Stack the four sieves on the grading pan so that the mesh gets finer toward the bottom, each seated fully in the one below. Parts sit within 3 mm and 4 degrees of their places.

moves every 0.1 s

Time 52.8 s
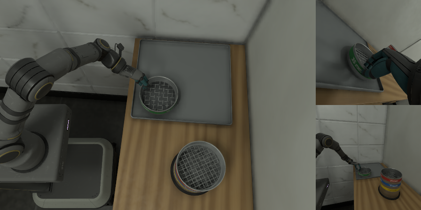C570 R483725352530594482581465453008t513529604i517550605m503550605e419640315

R500512498t500502499i500498499m500497499
Rt500501500i500498500m500499500
Rt500503499i500498499m500499499
Rt501508498i500495499m500497499
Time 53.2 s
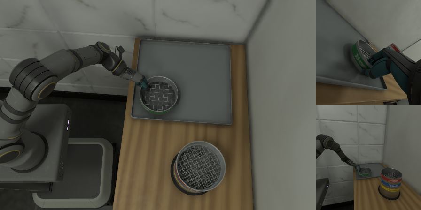C570 R483728352530594483581465453005t513530604i517548605m503548605e420641316

Rt501513495i500492497m500495498
Rt501511496i500494498
Rt500505498i500498499m500498499
Rt501508497i499495498m500496499
Rt501512495i499493497m501495498
hold
Rt501513495i500492497
hold
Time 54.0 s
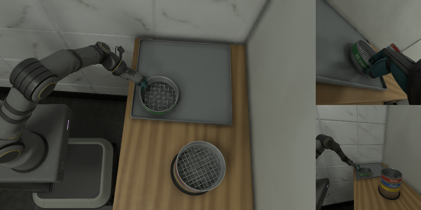C570 R483728352530594483581465453000t513534603i517544604m504545605e420641316

hold
R500490499m500495498
R500478498
R501460497
R503446495
